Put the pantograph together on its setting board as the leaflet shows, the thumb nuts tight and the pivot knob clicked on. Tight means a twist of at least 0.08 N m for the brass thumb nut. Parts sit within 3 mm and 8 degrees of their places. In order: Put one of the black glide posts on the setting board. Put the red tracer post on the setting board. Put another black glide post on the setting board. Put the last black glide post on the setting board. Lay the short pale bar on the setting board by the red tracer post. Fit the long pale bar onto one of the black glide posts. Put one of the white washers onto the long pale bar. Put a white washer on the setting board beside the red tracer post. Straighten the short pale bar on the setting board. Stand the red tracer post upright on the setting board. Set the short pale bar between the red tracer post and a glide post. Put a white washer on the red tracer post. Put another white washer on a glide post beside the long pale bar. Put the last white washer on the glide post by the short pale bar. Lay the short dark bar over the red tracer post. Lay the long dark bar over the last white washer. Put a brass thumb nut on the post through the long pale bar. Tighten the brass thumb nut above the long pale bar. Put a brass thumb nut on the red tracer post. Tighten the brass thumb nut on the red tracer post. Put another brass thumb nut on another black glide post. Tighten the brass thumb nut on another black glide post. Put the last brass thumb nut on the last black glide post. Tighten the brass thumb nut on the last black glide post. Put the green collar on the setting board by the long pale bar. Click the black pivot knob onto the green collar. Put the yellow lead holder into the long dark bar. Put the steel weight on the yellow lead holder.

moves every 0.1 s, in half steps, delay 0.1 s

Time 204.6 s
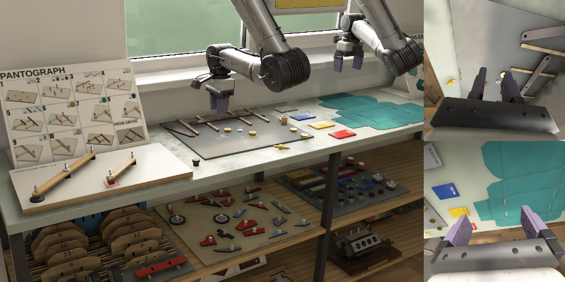C522 R638606707501600502585498552094e658574628 L514622622500600499449501586031e548570548

L569558577e468542542
L558560566e477536543
L546554551
L534542533e497514528
L522526520e490512515
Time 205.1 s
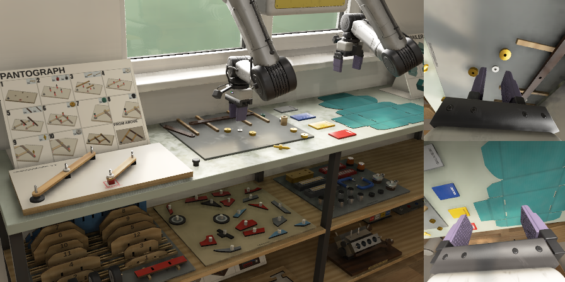C522 R638606707501600502585498552094e658574628 L528636638500600499449501586031e544577558

L509512507e490506505
Le496502500
hold
hold
L500504502
L498512504
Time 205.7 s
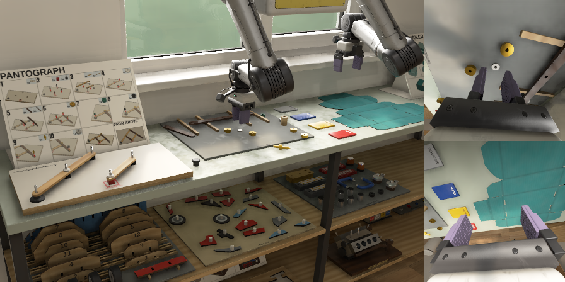C522 R638606707501600502585498552094e658574628 L530637639501600499449501586031e543578559

L499524506
L498534504
L498536502
L498530502
L500520502
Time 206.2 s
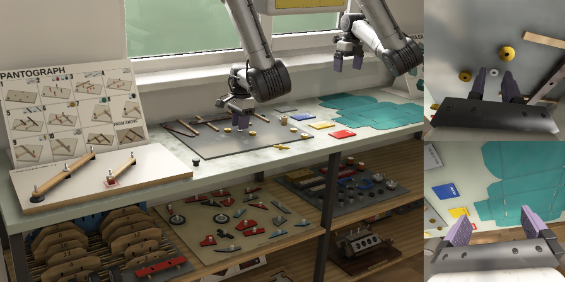C522 R638606707501600502585498552094e658574628 L529645640501600499449501586031e541580561

L500510500
hold
hold
L500500500500500500469
hold
hold
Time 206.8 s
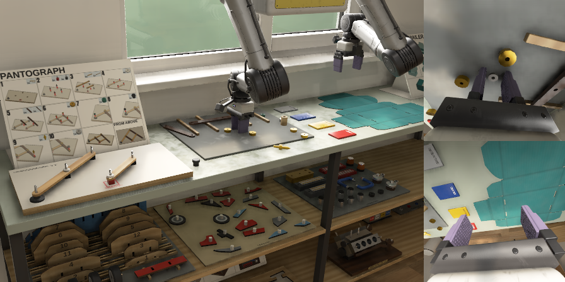C522 R638606707501600502585498552094e658574628 L529647640501600499449501586031e540580561

hold
hold
hold
hold
hold
L498492496
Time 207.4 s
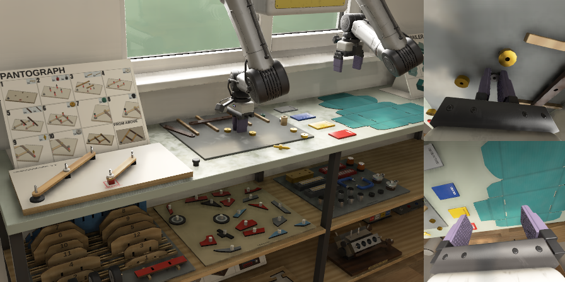C522 R638606707501600502585498552094e658574628 L529647640501600499449501586016e540580561

L491482493500498500500
L474470483500494500500
L457456473500488500500
L437442461500484502500
L424436450500480502500e494484462
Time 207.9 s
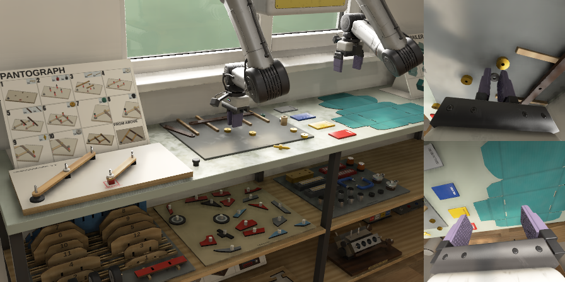C522 R638606707501600502585498552094e658574628 L521637635500600500442501582016e539578555

L413448443500476500500e490486463
L407464440500474500500e482488466
L400480434498474500500e474490467
L398492431498472500500
L392496429500472500500
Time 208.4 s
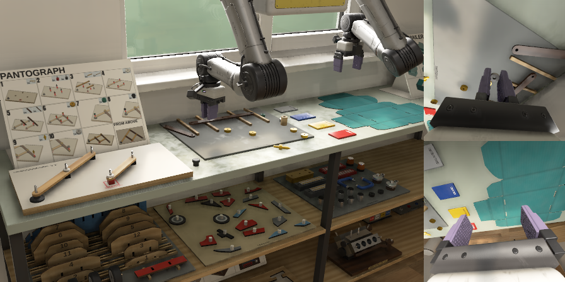C522 R638606707501600502585498552094e658574628 L496628619501600499425501566016e534575546

L388496428500472502500e461496470
L388496428500472502500e461498478
L394500429500472500500e462498482
L394500433498472500500e454502487
L390498434498472502500e451504489
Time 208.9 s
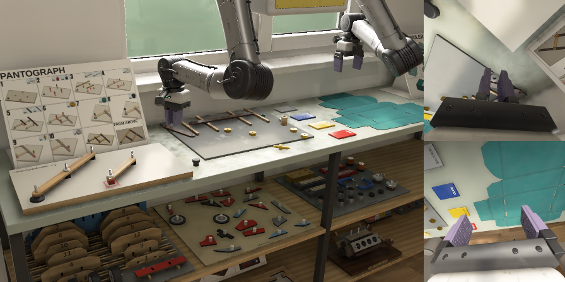C522 R638606707501600502585498552094e658574628 L467628600501600500411501545016e523574540

L390500432500472502500e449504492
L394500429500470500500e449502493
L394502429500470500500e445504496
L392502431498472502500e437504499
L390504434498472502500e434504503
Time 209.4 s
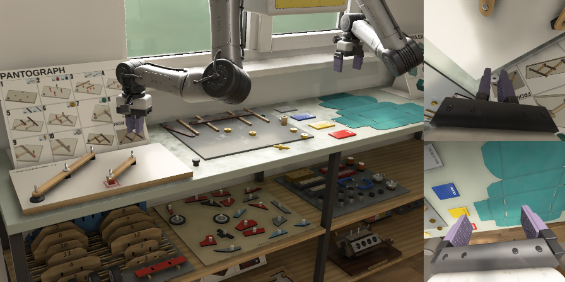C522 R638606707501600502585498552094e658575628 L439628582501600500402501520016e508575539

L392504435500474500500e430502508
L405508444500476500500
L421512456498480502500
L447514472498486502500
L472510483498492500500
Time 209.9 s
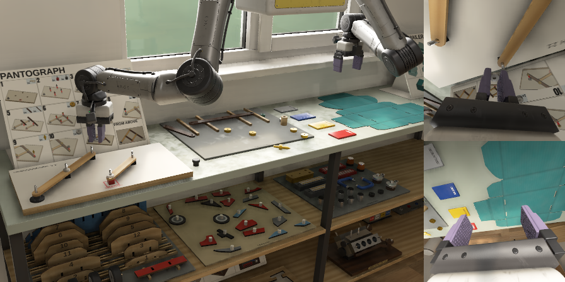C522 R637606706501600502585498552094e658574628 L416630569500600500400500501016e493576541

L489504491
hold
hold
hold
L500504500
L500508498
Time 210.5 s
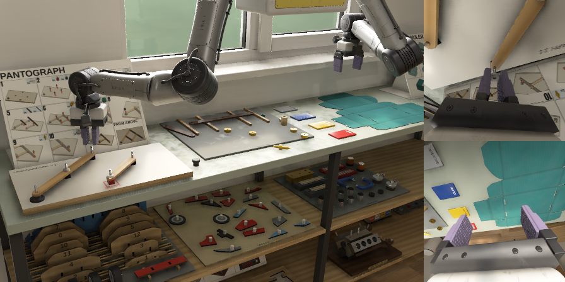C522 R638606707501600502585498552094e658574628 L414631568500600500400500499016e491576541

L498510498
L500508502
L500508504
L500508504
L498508502
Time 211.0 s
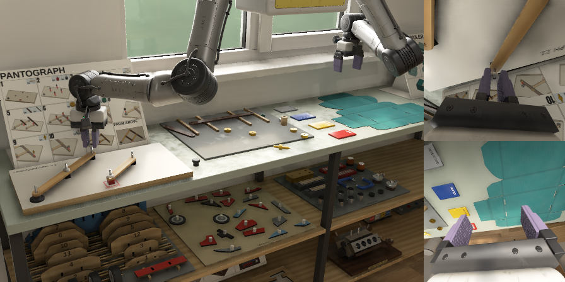C522 R638606707501600502585498552094e658574628 L414634568500600499400500499016e491576542

L500508502
L500508500
L500510500
L498510500
L500508502
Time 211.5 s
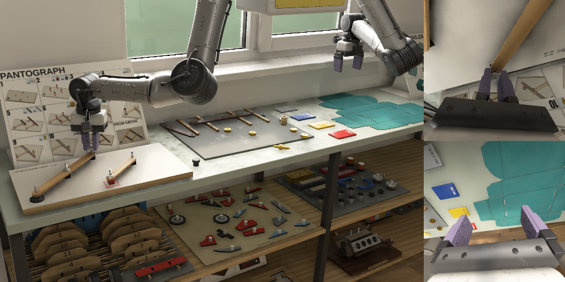C522 R638606707501600502585498552094e658574628 L414636568500600500400500499016e491576543

L500508500
L500510498
L500512498
L498512500
L498508500
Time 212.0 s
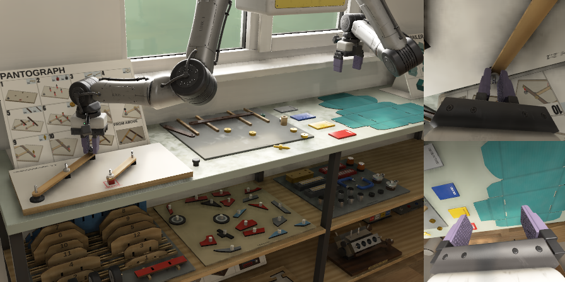C522 R638606707501600502585498552094e658574628 L414639568500600500400500499016e491577543

hold
hold
hold
L500500500
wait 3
L500500500500500500514
L500500500500500500512
hold
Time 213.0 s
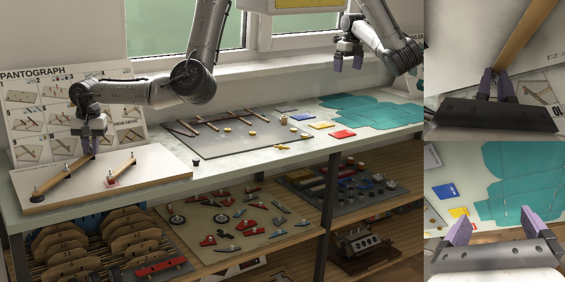C522 R638606707501600502585498552094e658574628 L414639568500600500400500499016e490577543

hold
hold
hold
L500498500
L502492502
L502482502
